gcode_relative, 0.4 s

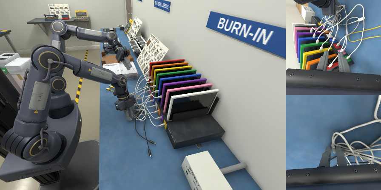R 490 -80 19, 16 -39 -91, 84 54 -8, 14. L 539 189 199, 36 -70 -61, -28 55 -79, 24. Base. Camera 432 -585 607, 20 74 -64, 97 -24 1

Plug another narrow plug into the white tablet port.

T1 G91 G1 X-0.1 Y0.4 Z-0.1 A-0.2 B-0.3 C-0.1 S8.9
